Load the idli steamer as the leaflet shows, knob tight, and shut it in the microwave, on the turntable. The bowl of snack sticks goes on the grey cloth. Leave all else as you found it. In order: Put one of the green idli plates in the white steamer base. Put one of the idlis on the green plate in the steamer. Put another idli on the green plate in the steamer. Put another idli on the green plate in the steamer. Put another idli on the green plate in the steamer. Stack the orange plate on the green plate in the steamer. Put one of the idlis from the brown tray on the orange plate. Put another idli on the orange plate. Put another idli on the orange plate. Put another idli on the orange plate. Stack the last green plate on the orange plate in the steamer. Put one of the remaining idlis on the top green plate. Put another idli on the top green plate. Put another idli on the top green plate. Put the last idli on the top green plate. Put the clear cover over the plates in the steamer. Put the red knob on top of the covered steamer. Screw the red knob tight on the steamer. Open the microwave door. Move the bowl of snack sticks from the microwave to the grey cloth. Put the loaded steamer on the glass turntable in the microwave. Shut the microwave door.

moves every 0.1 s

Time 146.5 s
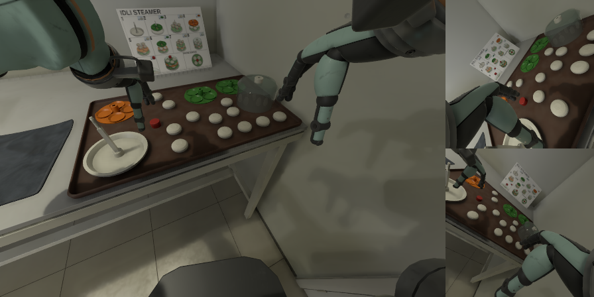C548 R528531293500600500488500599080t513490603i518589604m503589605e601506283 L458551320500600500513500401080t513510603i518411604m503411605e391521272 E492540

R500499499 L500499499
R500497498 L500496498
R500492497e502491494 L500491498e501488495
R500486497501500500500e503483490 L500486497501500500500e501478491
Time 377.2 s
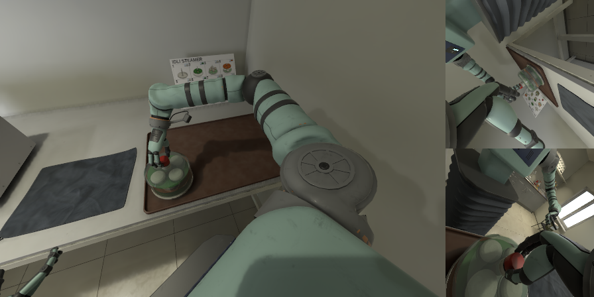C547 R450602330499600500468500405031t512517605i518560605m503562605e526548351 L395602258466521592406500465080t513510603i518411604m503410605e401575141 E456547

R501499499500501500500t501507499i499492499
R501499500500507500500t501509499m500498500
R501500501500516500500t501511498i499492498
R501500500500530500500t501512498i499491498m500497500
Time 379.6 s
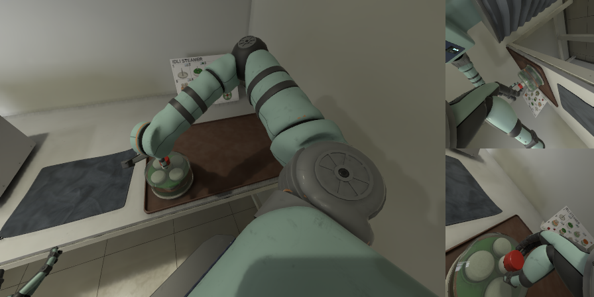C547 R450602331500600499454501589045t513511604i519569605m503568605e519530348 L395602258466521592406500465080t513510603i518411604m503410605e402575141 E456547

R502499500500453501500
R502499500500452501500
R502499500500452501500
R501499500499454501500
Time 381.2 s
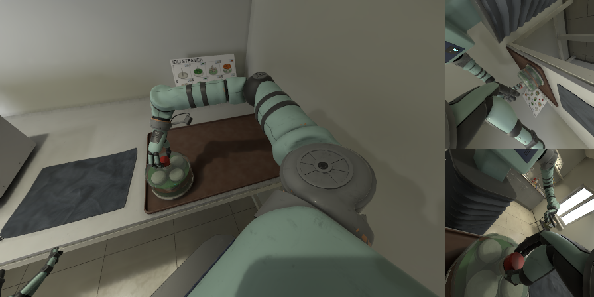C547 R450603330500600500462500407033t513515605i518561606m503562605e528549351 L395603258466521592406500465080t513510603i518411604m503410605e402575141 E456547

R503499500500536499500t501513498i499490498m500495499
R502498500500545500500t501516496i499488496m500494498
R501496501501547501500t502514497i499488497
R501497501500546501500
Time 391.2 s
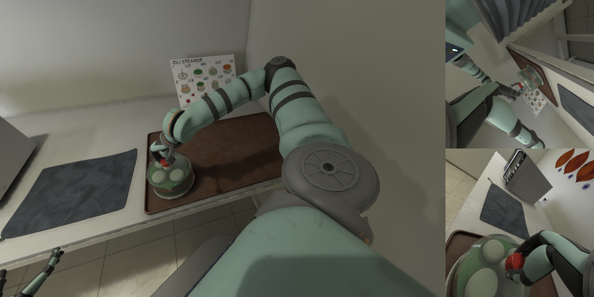C547 R450604330499600500407499537028t510518604i517558605m502559605e538540351 L395603258466521592406500465080t513510603i518411604m503410605e402576141 E456547

R501498499500523500500
R501498499501523500500
R501498499501521499500t510532488m501486495
R501498499500494500500
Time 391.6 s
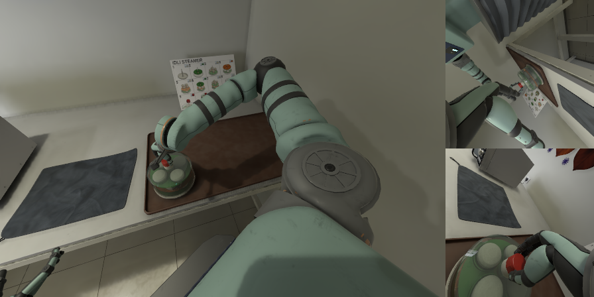C547 R450605331499600500422499562027t506519604i517557605m503560605e531540351 L395603258466521592406500465080t513510603i518411604m503410605e402576141 E456547

hold
hold
hold
R501499500
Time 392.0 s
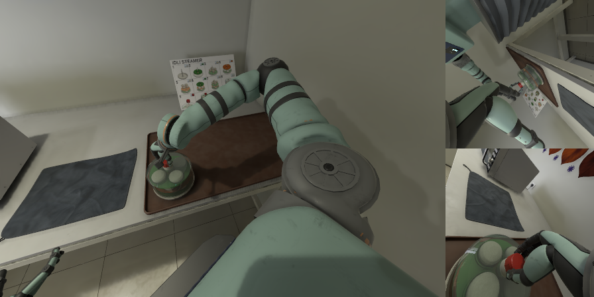C547 R449604330499600500416499555028t511517604i517557605m502558605e534541351 L395603258466521592406500465080t513510603i518411604m503410605e401576141 E456547

R501499500500502500500
R501500500500505500500
R501501500500509500500t509533487m501488496
R501500500500514500500
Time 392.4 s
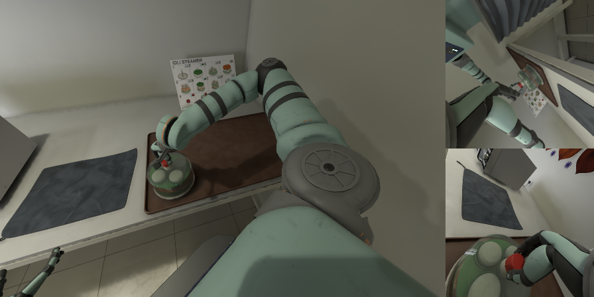C547 R449605331499600500420499560027t510517604i517557605m503559605e532541352 L395603259466521592406500465080t513510603i518411604m503410605e401576142 E456547

R501500500500515500500
R501500500500510500500
hold
Rt513534487i499480492
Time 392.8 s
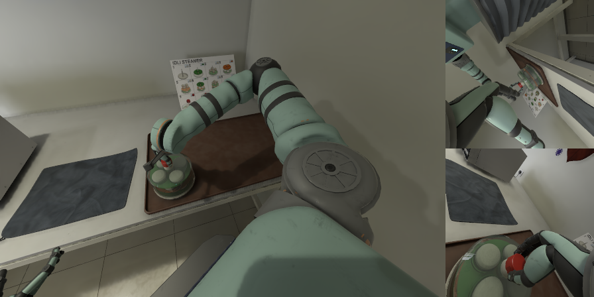C547 R449605331499600500429499571027t507517604i517556605m503559605e529540351 L395603259466521592406500465080t513510603i518411604m503410605e402576142 E456547

hold
Rt514534487
R502501500500503500500
R502501500500504500500t515534486
R502501500500506500500
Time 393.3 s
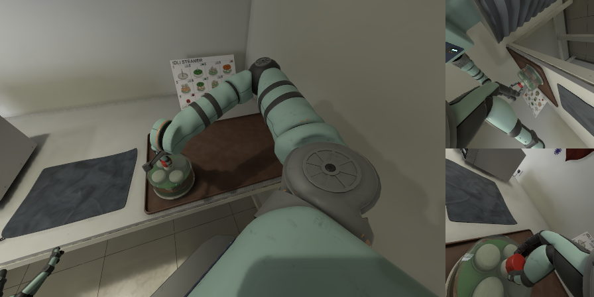C547 R449605331499600500431499572027t507517604i517556605m503559605e528540351 L395603259466521592406500465080t513510603i518411604m503410605e401576142 E456547

R503501500500507500500
Rt516534486
hold
hold
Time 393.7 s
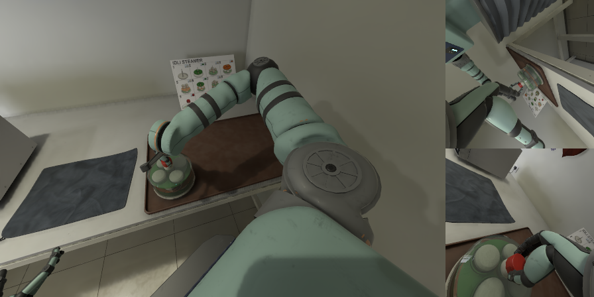C547 R449605331498600500434499575027t508517604i517556605m503559605e527540351 L395603259466521592406500465080t513510603i518411604m503410605e402576142 E456547

R502501500500496500500t517534486
R502500500500491500500t513526492i500484495m501490497
R502500500500494500500t504509499i500494499m500497499
Rt498500500i499500500m500501500
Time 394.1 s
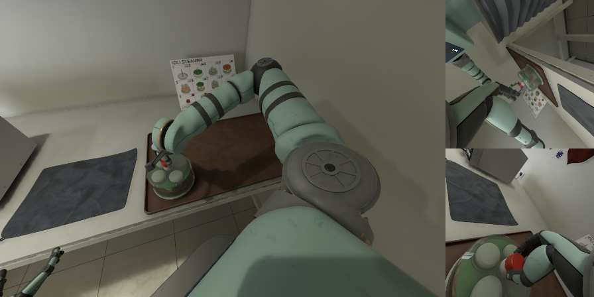C547 R449605331498600500427499569028t510517604i518557606m503559605e529541351 L395603259466521592406500465080t513510603i518411604m503410605e401576141 E456547

Rt497499500i499501500m500502500
Rt499499499i499502499m500502500
Rt500499500i500502500m500502500
Rt501495500i500505500m500505500
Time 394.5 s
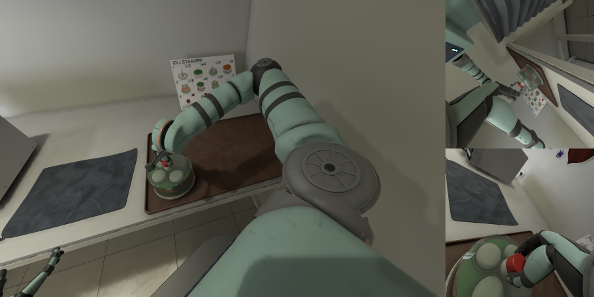C547 R449605331499600500428499569033t508514604i517559605m503562605e530541351 L395603259466521592406500465080t513510603i518411604m503410605e402576142 E456547

Rt503491500i500511500m500510500
Rt504494500i500509500m500507500
Ri501506500
R501497499t502501501
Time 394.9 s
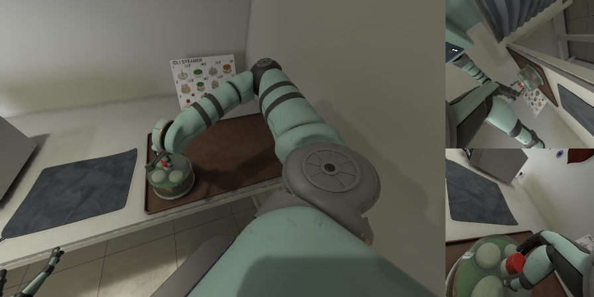C547 R449605331499600500428499569049t511508604i517569605m503570606e529541351 L395603259466521592406500465080t513510603i518411604m503410605e401576141 E456547

R502491500m501500500
R502483499
R504479493t501501500
R506478487
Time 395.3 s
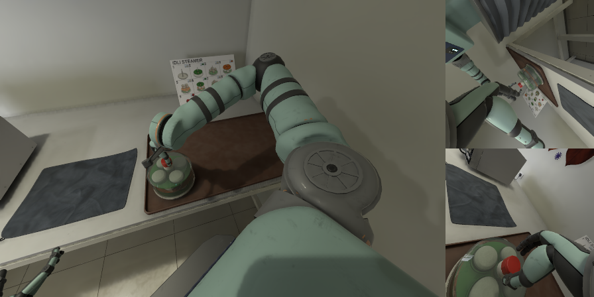C547 R450599329498600500428499569048t512509605i518570605m504570606e530537351 L395603258466521592406500465080t513510603i518411604m503410605e402576141 E456547

R508478481e495480495
R509478476
R508483476
R506488480
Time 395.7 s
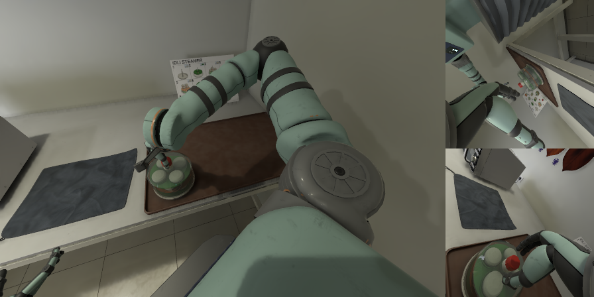C547 R453591320498600500428498569048t513509605i518570605m504570606e528529349 L395603259466521592406500465080t513510603i518411604m503410605e401576141 E456547

R504493488
R503496495
R502498498
hold
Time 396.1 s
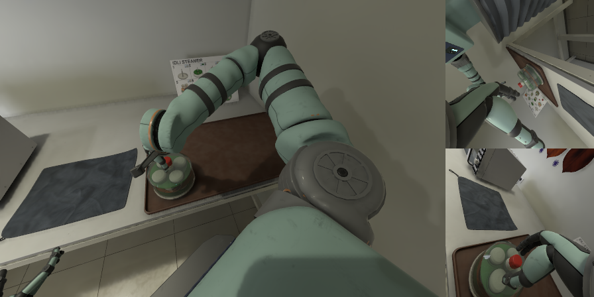C547 R454589317498600500428499569048t513509605i518570605m504570606e527527348 L395603259466521592406500465080t513510603i518411604m503410605e402576141 E456547

hold
hold
B500501500
B502505500
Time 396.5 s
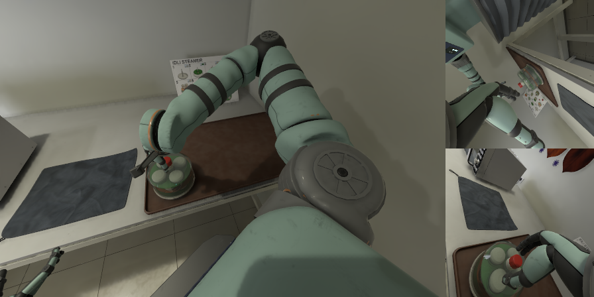C547 R454589317498600500428499569048t513509605i518570605m504570606e526527348 L395603259466521592406500465080t513510603i518411604m503410605e401576141 E456547

B504510499
R499498499500500499500 B506516498
B508521498
B510526498
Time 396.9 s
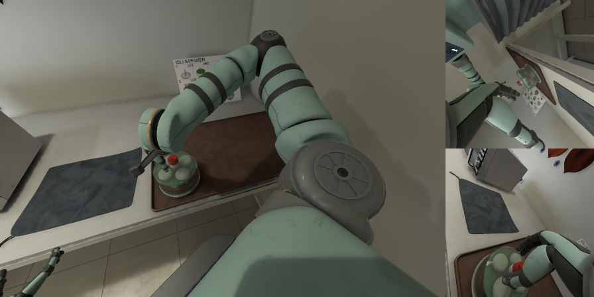C547 R454589317499600500428499569048t513509605i518570605m504570606e527527348 L395603258466521592406500465080t513510603i518411604m503410605e402576141 E456547

B511531498
R499499498 B513536497
B515540496
B517545496
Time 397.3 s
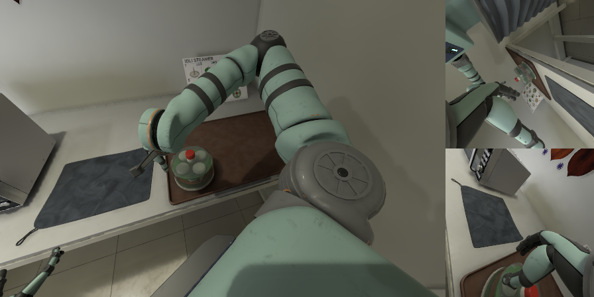C547 R454589317499600500428499569048t513509605i518570605m504570606e528527349 L395603259466521592406500465080t513510603i518411604m503410605e403576142 E456547

R499499499 B518549496
B519552496
B521555496
B522559495
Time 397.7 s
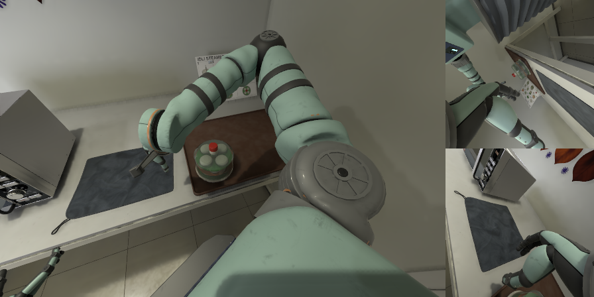C547 R454589317499600500428499569048t513509605i518570605m504570606e529527349 L395603259466521592406500465080t513510603i518411604m503410605e404576143 E456547

B523561495
B524563495
B524565495
B525566494
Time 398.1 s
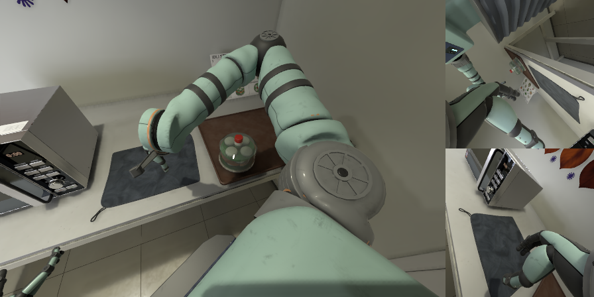C547 R454589317499600500428499569048t513509605i518570605m504570606e530527350 L395603259466521592406500465080t513510603i518411604m503410605e405576143 E456547

B525567494
B525568494
B525568495
B525567495
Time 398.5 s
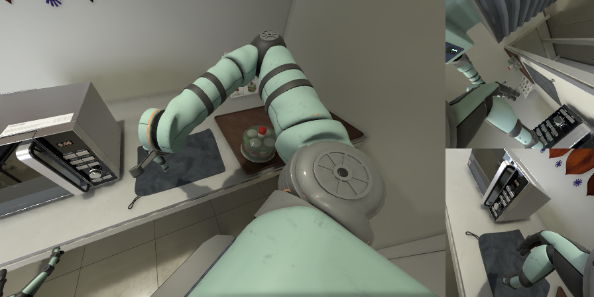C547 R454589317499600500428499569048t513509605i518570605m504570606e530527350 L395603259466521592406500465080t513510603i518411604m503410605e405576143 E456547

B525566494
B525565494
B524563495
B523561495
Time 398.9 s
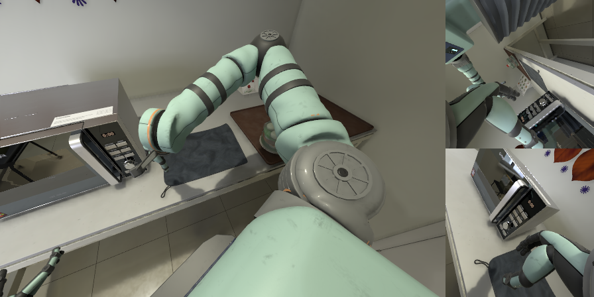C547 R454589317499600500428499569048t513509605i518570605m504570606e530527350 L395604259466521592406500465080t513510603i518411604m503410605e405576143 E456547

B522559495
B521556495
B519552496
B518549496
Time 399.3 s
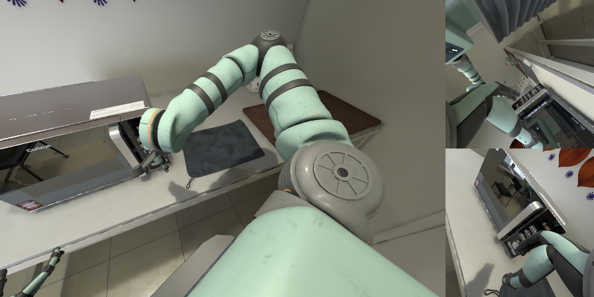C547 R454589317499600500428499569048t513509605i518570605m504570606e530527350 L396604259466521592406501465080t513510603i518411604m503410605e405576143 E456547

B517546496
B516541497
B514536497
B512532497
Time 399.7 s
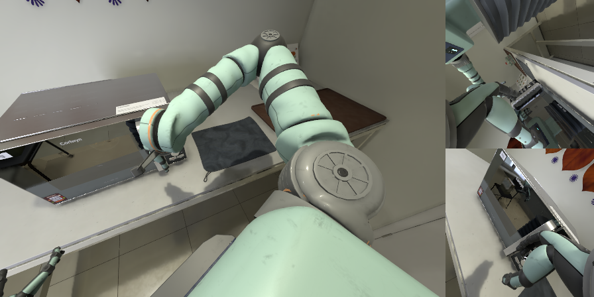C547 R454589317500600500428500569048t513509605i518570605m504570606e529527349 L396604259466521592406501465080t513510603i518411604m503410605e404576143 E456547

B510527498
B508521498
B506516499
B504512499
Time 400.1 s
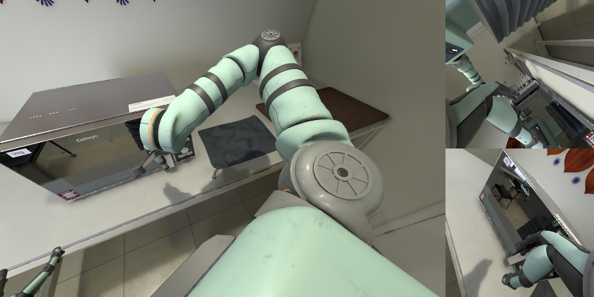C547 R455589317499600500428499569048t513509605i518570605m504570606e528527349 L396604259466521592406501465080t513510603i518411604m503410605e403576142 E456547

hold
hold
hold
E501499
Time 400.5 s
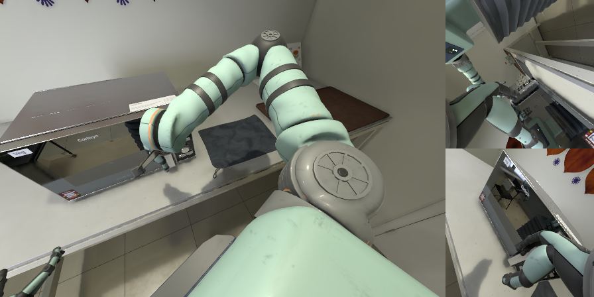C547 R454589317499600500428499569048t513509605i518570605m504570606e527527348 L395603259466521592406500465080t513510603i518411604m503410605e401576141 E456547

E508486
E518467
E524455
E520462
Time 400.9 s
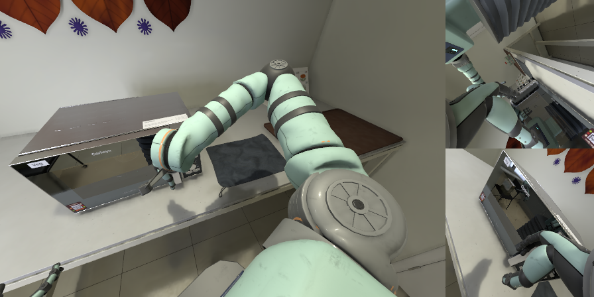C541 R459591318499600500432499573048t513509605i518570605m504570606e533529345 L397606264471521593404500471080t513510603i518411604m503410605e397578146 E460541

hold
hold
hold
hold
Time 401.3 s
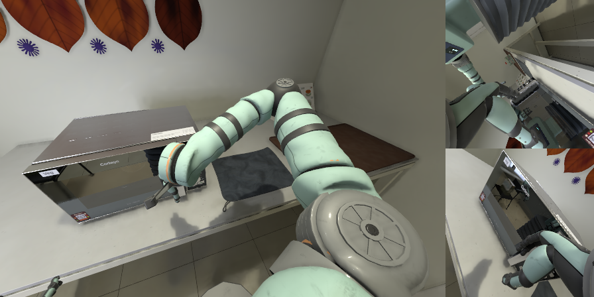C536 R463593319499600500435499576048t513509605i518570605m504570606e538531343 L399607267475521595403500475080t513510603i518411604m503410605e393580150 E462536

hold
hold
hold
R502499499
R502500497498498500500
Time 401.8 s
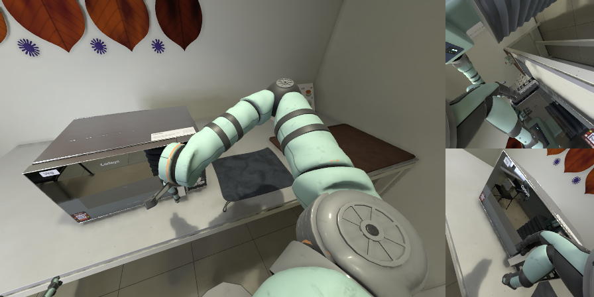C536 R463593319499600500435499576048t513509605i518570605m504570606e538531343 L399607267475521595403500475080t513510603i518411604m503410605e393580150 E462536

R501503493496496499500e502510503
R501506490495494499500e503517505
R501508486492491499500e505522505
R501508483490489500500e508526505
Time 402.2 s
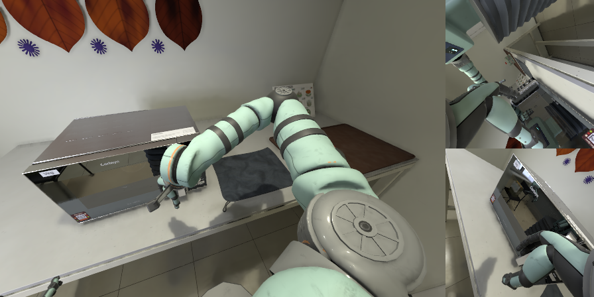C536 R463595315501600494430505571048t513509605i518570605m504570606e539537345 L399608267475521595403500475080t513510603i518411604m503410605e393580150 E462536

R501508482489487501500e510535505
R502507481487486502500e514539504
R503505482487485505500e518541501
R503504485487485507500e523546499
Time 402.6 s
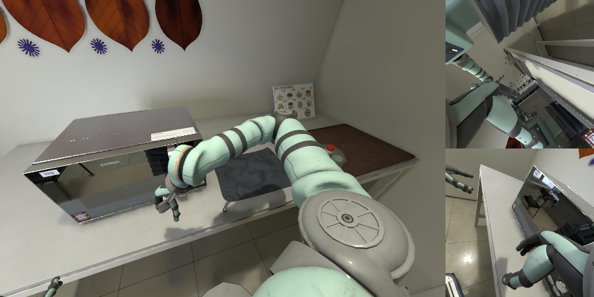C536 R463599306502597474415515550048t513509605i518570605m504570606e545553346 L399607267475521595403500475080t513510603i518411604m503410605e393580150 E462536

R504500489487486510500e526546494
R506498494489487513500e532548490
R509498501491489515500e536546485
R511497508493492517500e538544479
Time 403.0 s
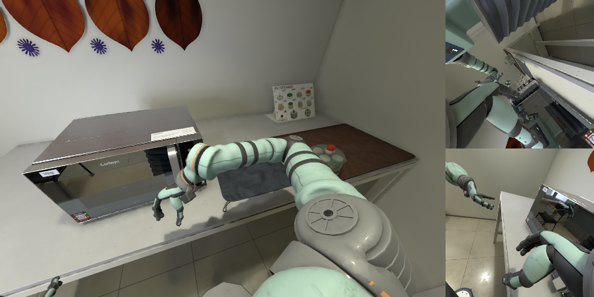C536 R464599303492590458405505530048t513509605i518570605m504570606e558573342 L399607267475521595403500475080t513510603i518411604m503410605e393580150 E462536

R514497515496495518500e541541474
R519498521500498519500e543536469
R523499526504501518500e544530465
R528500529507504517500e544523462
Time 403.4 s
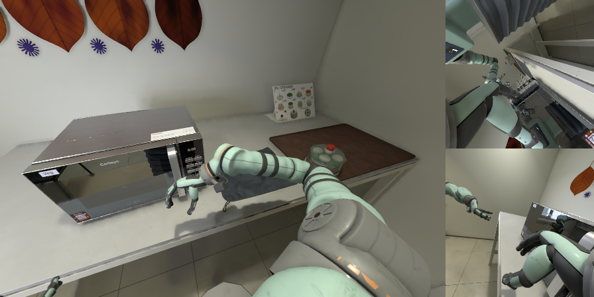C536 R470598310472585456405482526048t513509605i518570605m504570606e577589329 L399607267475521595403500475080t513510603i518411604m503410605e393580150 E462536

R532502532509506514500e543516460
R536503533512508511500e540510460
R538503532514509509500e538503460
R540503529516509506500e534498461
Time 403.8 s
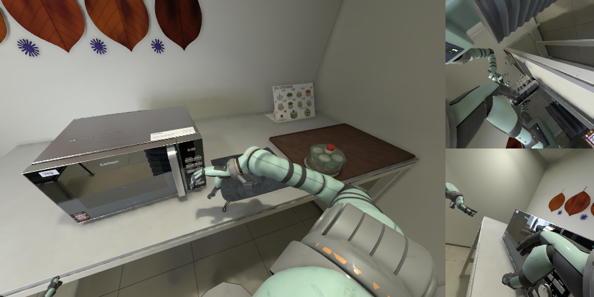C536 R486599327450583476415457530048t513509605i518570605m504570606e595593311 L398607267475521595403500475080t513510603i518411604m503410605e393580150 E462536

R540502526516509503500e530494464
R538501524515509500500e526491468
R535500520514508499500e520489473
R530499516513506498500e517489477
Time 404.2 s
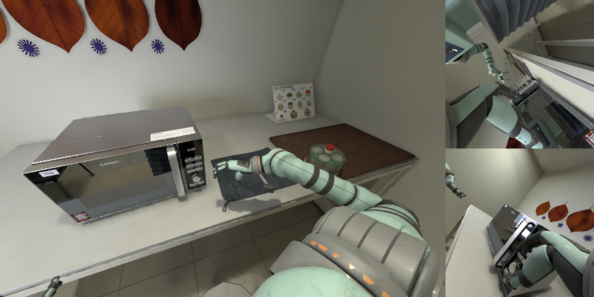C536 R503600339446584502420448530048t513509605i518570605m504570606e606590296 L398607267475521595403500475080t513510603i518411604m503410605e393580150 E462536

R525499513510505497500e513490482
R519499510508504498500e510491486
R513499506505503499500
R506499503502501499500
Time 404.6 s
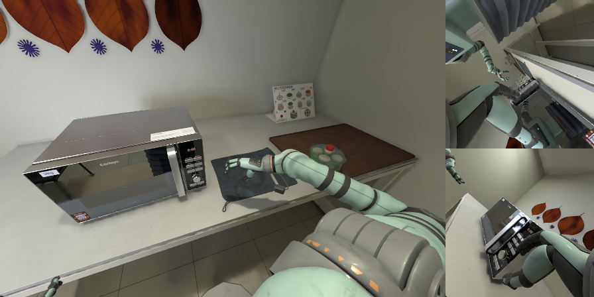C536 R512600343449585516420447528048t513509605i518570605m504570606e611587290 L398607267475521595403500475080t513510603i518411604m503410605e393580150 E462536

R502499501501500499500
R500499500
hold
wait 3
R499499500
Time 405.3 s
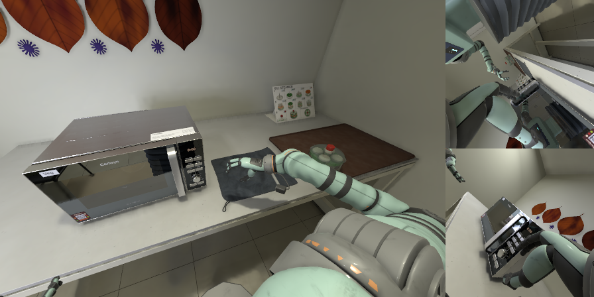C536 R512600344450585517420447527048t513509605i518570605m504570606e611586289 L398607267475521595403500475080t513510603i518411604m503410605e393580150 E462536

R498499500
hold
hold
L510498511501502500500
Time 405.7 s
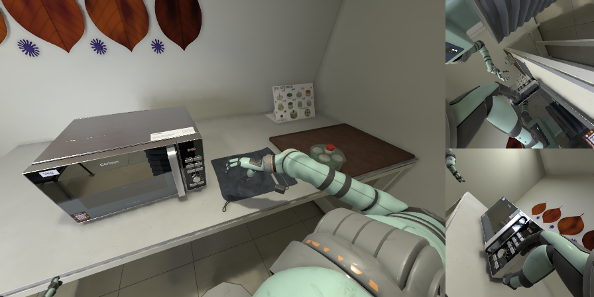C536 R512600344450585517420447527048t513509605i518570605m504570606e611586290 L398607267475521595403500475080t513510603i518411604m503410605e393580150 E462536

L520497522501504500500t500498501i500502501m500503500
L526496529502506501500t500492501i500508501m500508500
R500499501 L531496534502507501500t500489501i500511501m500512500
L533497536502507500500t500493500m500511500
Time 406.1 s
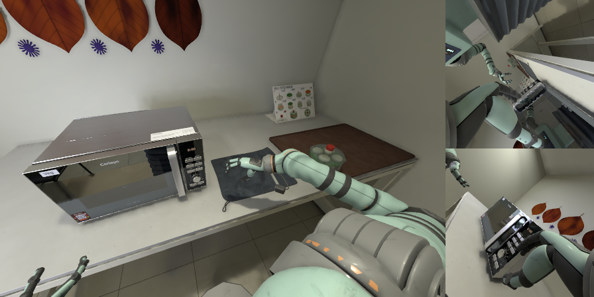C536 R512600344450585517420447527048t513509605i518570605m504570606e611586290 L408607277482518597402500481076t513505604i518417606m503416605e386584163 E462536

L534497536502507500500t500495500i500504500m500505500
L534496536502507501500t500496500i500502500
L534496536502507501500t500485500i500509500m500504499
L534495537502508500500t500496500i500501500m500501500
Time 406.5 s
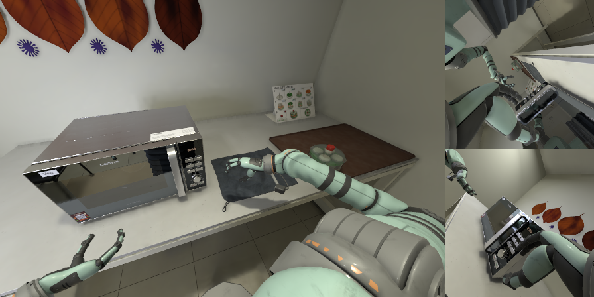C536 R512600344450585517420447527048t513509605i518570605m504570606e611586290 L425605296493514599400500492058t513495605i518425606m503424605e380586184 E462536

L533495537502508500500t500502500i500499500
L532496536502507500500i500497500
L532496536502507500500
L532497536502507500500
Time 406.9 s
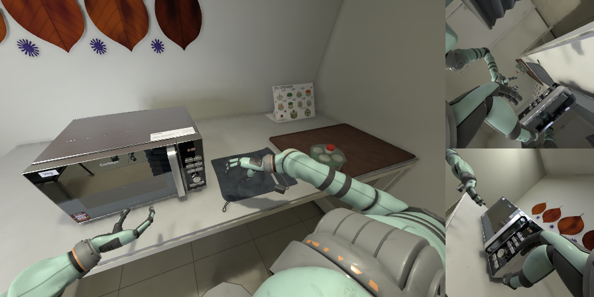C536 R512600343450585517420447528048t513509605i518570605m504570606e611586289 L438604310502511599400500502059t513496605i518425606m503424605e381589206 E462536

L531497536502507500500
L530497537502506500500
L527498537501505500500
L518499533
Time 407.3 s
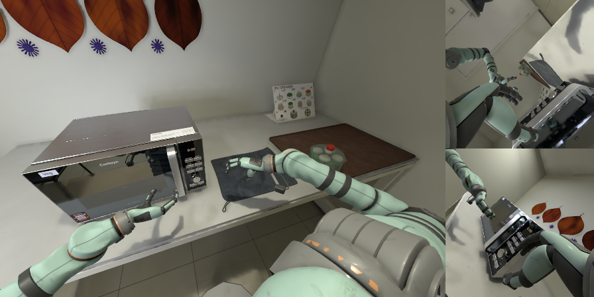C536 R512600343450585517420447528048t513509605i518570605m504570606e611586289 L452604327512507599401500512060t513497605i518425606m503424605e389593226 E462536

L510499527500501500500
L503498516
L499498506
L499498501
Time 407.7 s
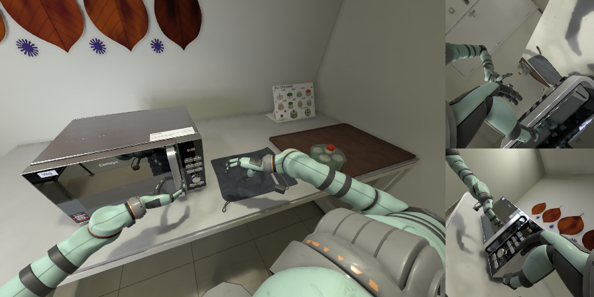C536 R512600343450585517420447528048t513509605i518570605m504570606e611586289 L456604337514507599401500514060t513497605i518425606m503424605e393593233 E462536

hold
hold
hold
hold
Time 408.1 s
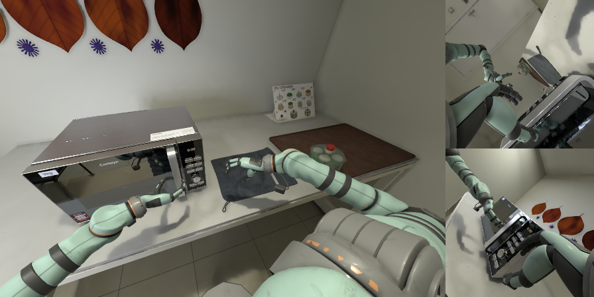C536 R512600343450585517420447528048t513509605i518570605m504570606e611586289 L456604338514507599401500514060t513497605i518425606m503424605e393593234 E462536

hold
L498499497
hold
hold
